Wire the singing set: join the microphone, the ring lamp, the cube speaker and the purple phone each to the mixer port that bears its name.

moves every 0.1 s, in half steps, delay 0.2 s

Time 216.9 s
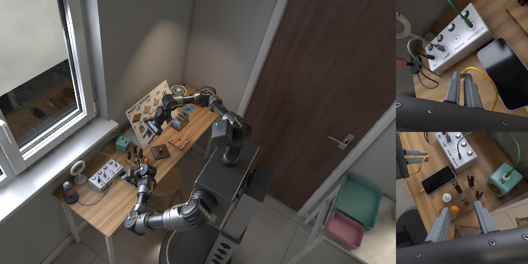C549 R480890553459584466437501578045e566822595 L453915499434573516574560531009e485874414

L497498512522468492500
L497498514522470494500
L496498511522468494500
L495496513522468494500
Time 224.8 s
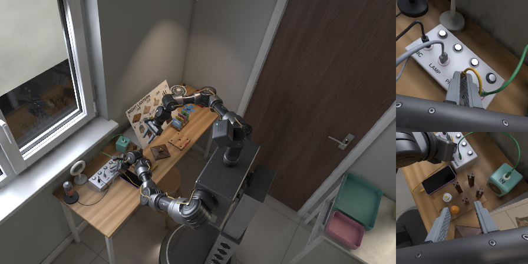C549 R480889553458584466437501578045e566822595 L432921514435576501502500600009e499870446

L498516498
L498514500
L498514500
hold
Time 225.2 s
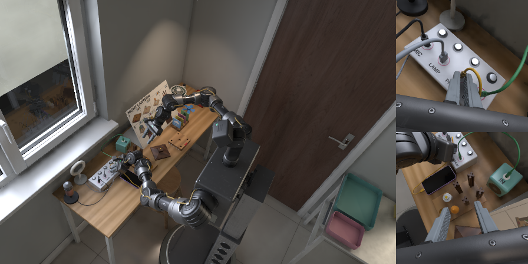C549 R480889553458584466437501578045e566822595 L432922514435576502502499600009e499870446

hold
hold
L498508500
L498504500
L498502500
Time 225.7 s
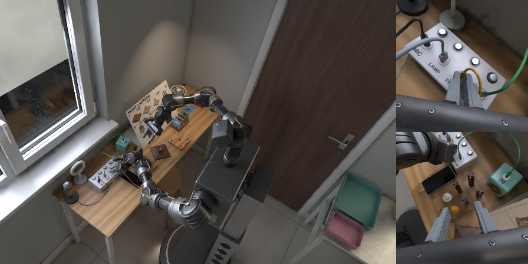C549 R480889553458584466437501578045e566822595 L432922514435576501502500600009e499870446

L498500500
L498498500
L498496500
hold
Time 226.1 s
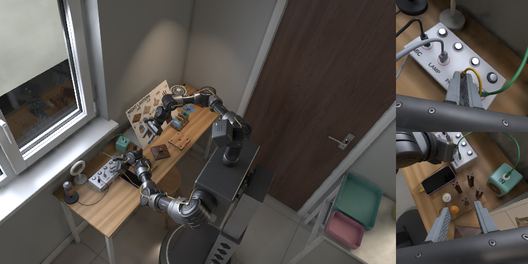C549 R480890553459584466437501578045e566822595 L432922514436577501502500600009e499870446

hold
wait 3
L500498500500500500504
L498500500500500500514
L498500500500500502510
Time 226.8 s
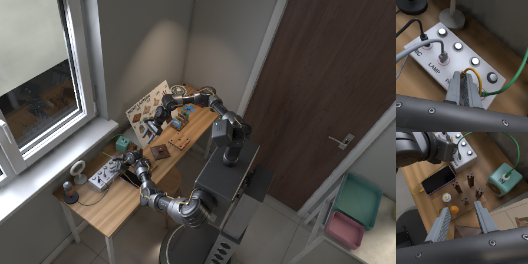C549 R480890553459584466437501578045e566822595 L432922514436577501502500600009e499870446

hold
hold
hold
hold
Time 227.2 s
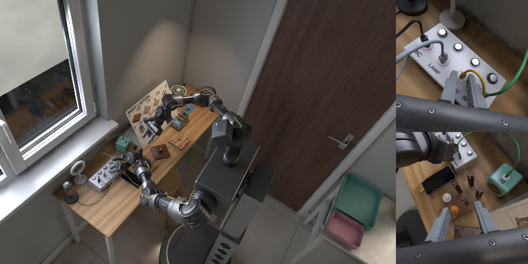C549 R480890553459584466437501578045e566822595 L432922514436576501502500600019e499870446

L502500500
L506496499
L510490500
L513484499
L515480499
L518478500
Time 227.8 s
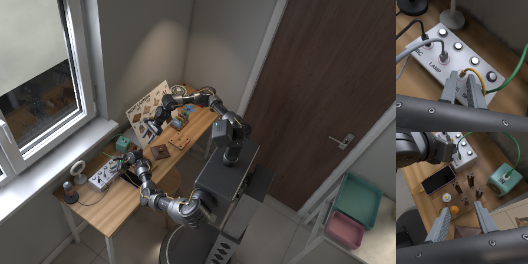C549 R480890553459584466437501578045e566822595 L433920514436576501502500600019e499870445

L523474499
L525470499
L527470500
L527468500
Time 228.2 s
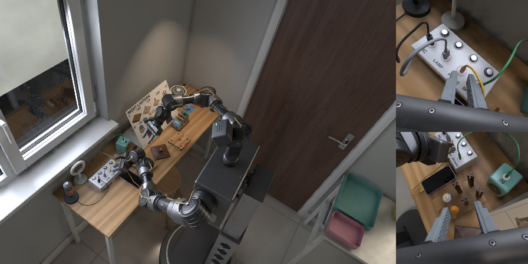C549 R480890553459584466437501578045e566822595 L438915514436576501502500600019e497871443

L527468500
L525468499
L525472499
L520472500
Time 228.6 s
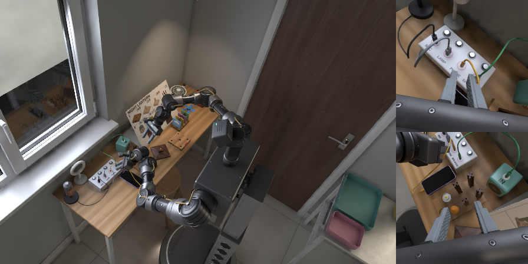C549 R480890553459584466437501578045e566822595 L443909514436576501502500600019e494869441

L518476500
hold
L504496499
hold
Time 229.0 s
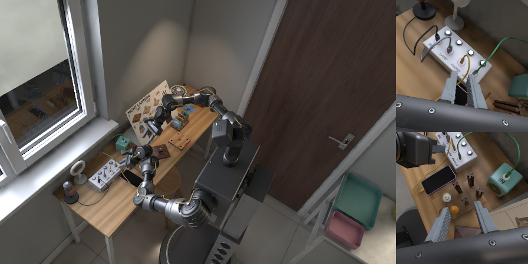C549 R480890553459584466437501578045e566822595 L446905514435576502502500600019e491867441

hold
R506496499500500500504 L508484493500504500503
R513492497500502500512 L515468487502508502517
R524484495500504500500 L523452478501514504500
R534478493500506500508 L527446471501516504526
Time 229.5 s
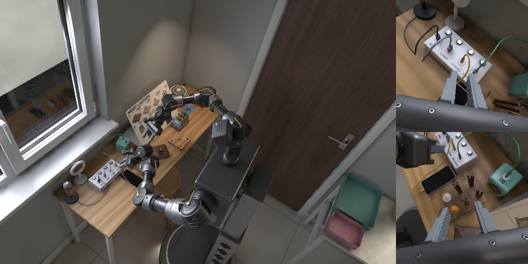C549 R480889553459584466437501578054e568822596 L447903513435576502504500600019e488866439

R544474495500506500500 L528444463501518504500
R551470493500506500507 L528448457501518504513
R551468493500508500500 L525454450499516504500
R551468491500508502508 L520458443499516504513
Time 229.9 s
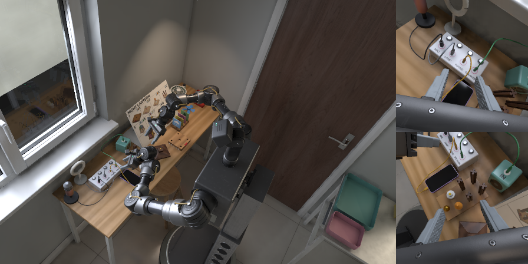C549 R487885552457584467440501580072e574820599 L453893507434574511515499599056e477860429

R546472494500506502500 L513464439501514504500
R540478494500506500508 L509472441501512504514
R528482496 L506480452499510504500
R517488496500502500500 L506488464500508502500
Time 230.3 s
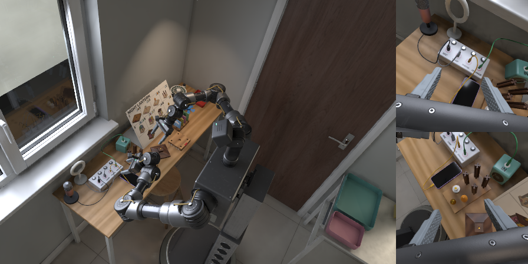C549 R497879551455584470444500583087e582818602 L456885496433572518525499597081e468854417

R509494498 L502494480
hold
L500498500
hold
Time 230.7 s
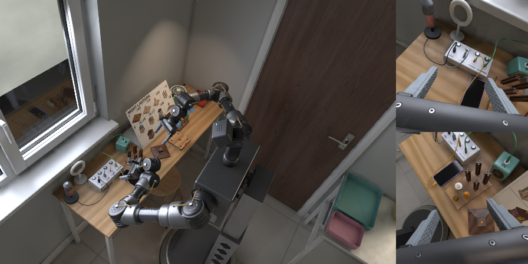C549 R500877550454584471446500584088e584817603 L457883490433571521530499595088e466852412

hold
R500500500
hold
hold
